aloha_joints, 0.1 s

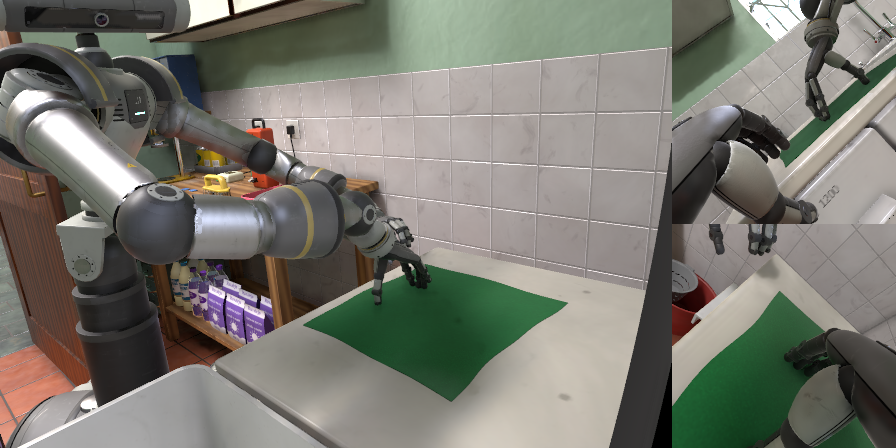R joints 66 41 -76 88 61 -43 8, 625 -124 861, 1 1 -100, 77 64 1, 81, tips 13 -7 103, 18 89 104, 4 90 105, -11 90 102, -24 88 86. L joints 61 36 -80 62 -4 39 60, 643 79 860, 28 -63 -72, -29 66 -69, 52, tips 13 -7 105, 18 -72 105, 3 -72 105, -10 -73 102, -23 -73 92. Torso joints 260. Camera 551 -937 1239, -3 96 -28, 100 1 -9
[1.062, 0.626, -1.404, 1.089, -0.065, 0.675, 1.049, 0.65, 0.013, -0.007, 0.105, 0.018, -0.072, 0.105, 0.003, -0.072, 0.105, -0.010, -0.073, 0.102, -0.023, -0.073, 0.092, 1.154, 0.721, -1.325, 1.532, 1.070, -0.756, 0.138, 1.00, 0.013, -0.007, 0.103, 0.018, 0.089, 0.104, 0.004, 0.090, 0.105, -0.011, 0.090, 0.102, -0.024, 0.088, 0.086, 0.260]

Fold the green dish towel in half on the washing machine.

[1.063, 0.626, -1.404, 1.088, -0.065, 0.676, 1.050, 0.65, 0.013, -0.007, 0.105, 0.018, -0.072, 0.105, 0.003, -0.072, 0.105, -0.010, -0.073, 0.102, -0.023, -0.075, 0.091, 1.136, 0.705, -1.331, 1.588, 1.013, -0.784, 0.207, 1.00, 0.014, -0.007, 0.103, 0.018, 0.089, 0.104, 0.005, 0.088, 0.106, -0.011, 0.090, 0.102, -0.024, 0.088, 0.086, 0.259]
